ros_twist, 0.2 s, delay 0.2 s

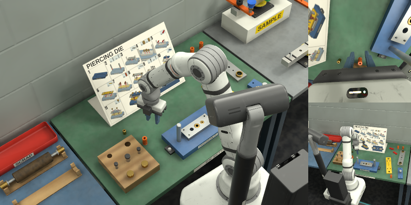R 484 102 89, 0 -1 -100, -89 -46 0, 32. Base. Camera -519 674 1556, 56 -33 -76, -55 -83 -5

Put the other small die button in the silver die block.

twist: {linear: {x: 0.101, y: 0.169, z: -0.019}, angular: {x: 0.00, y: 0.00, z: 0.00}}
gripper: {position: 0.035}
cmd_vel: {linear: {x: 0.000, y: 0.000}, angular: {z: 0.00}}
